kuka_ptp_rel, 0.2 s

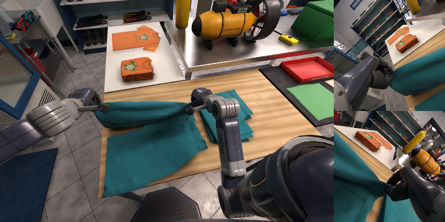R joints 53 8 -45 118 10 -70 -5, 498 -247 919, 27 0 -96, 96 1 27, 2, tips 17 42 123, 20 59 126, 3 58 125, -13 52 122, -27 54 110. L joints 61 79 -93 123 31 -69 69, 505 177 1007, 28 0 -96, -96 3 -28, 0, tips 18 -46 121, 24 -59 126, 4 -54 124, -13 -50 122, -27 -52 109. Torso joints 587. Base. Camera 115 -26 1440, 57 -12 -81, -22 -98 0

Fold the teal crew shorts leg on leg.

R: GRIP(0.0)
L: GRIP(0.4)
